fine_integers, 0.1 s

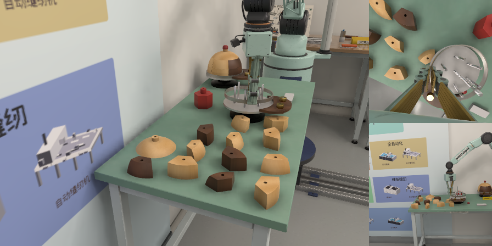R 859 -288 113, 1 0 -100, -100 -5 -1, 4. Base. Camera 1923 -396 512, -90 -12 -43, -12 99 -2
85871,-28762,11259,-22722,21620,-63,363,0,0,0

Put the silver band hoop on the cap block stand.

85904,-28748,11302,-22794,21679,38,0,1,1,1
